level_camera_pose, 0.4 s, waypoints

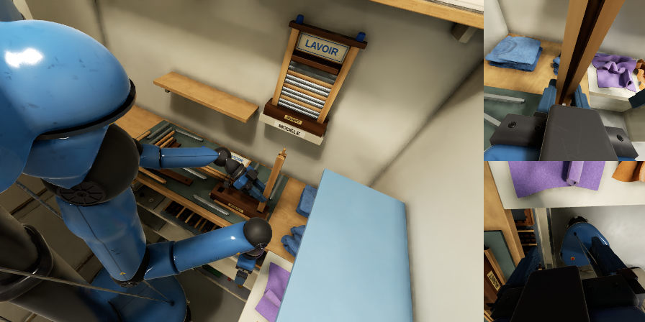R 121 745 272, 0 100 0, -31 0 -95, 94. L 193 685 513, 81 43 -41, -45 0 -89, 29. Base. Camera 1696, 11 70 70, 99 -15 0
R530686318500600500469500405094 L548671378581543459455500411029 B500500500

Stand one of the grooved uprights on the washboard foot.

L548672378581543459455500411000
